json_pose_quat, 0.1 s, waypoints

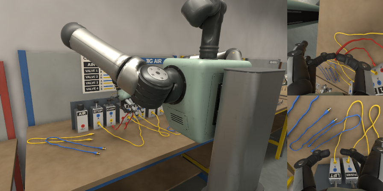R 505 -358 179, 7 0 -100, -1 100 0, 24, tips 0 -22 129, 23 101 130, 0 20 131, -23 101 131. L 450 95 196, -28 -24 -93, 92 22 -33, 0, tips 0 11 130, 23 -78 145, 0 -5 134, -23 -77 145. Base. Camera -330 537 527, 80 -55 -25, -55 -83 4
{"right": {"position": [0.505, -0.358, 0.179], "rotation": [0.037, -0.007, 0.999, 0.000], "gripper": 0.024, "thumb": [0.000, -0.022, 0.129], "index": [0.023, 0.101, 0.130], "middle": [0.000, 0.020, 0.131], "ring": [-0.023, 0.101, 0.131]}, "left": {"position": [0.450, 0.095, 0.196], "rotation": [0.038, -0.599, -0.779, 0.181], "gripper": 0.000, "thumb": [0.000, 0.011, 0.130], "index": [0.023, -0.078, 0.145], "middle": [0.000, -0.005, 0.134], "ring": [-0.023, -0.077, 0.145]}, "base": [0.000, 0.000, 0.000]}

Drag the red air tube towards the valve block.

{"right": {"position": [0.505, -0.359, 0.178], "index": [0.023, 0.103, 0.130], "ring": [-0.023, 0.103, 0.129]}, "left": {"position": [0.432, 0.100, 0.177], "rotation": [0.038, -0.592, -0.783, 0.186], "gripper": 0.001, "thumb": [0.000, -0.001, 0.122], "index": [0.023, -0.077, 0.145], "middle": [0.000, 0.016, 0.118], "ring": [-0.023, -0.077, 0.146]}, "base": [0.000, 0.001, 0.000]}
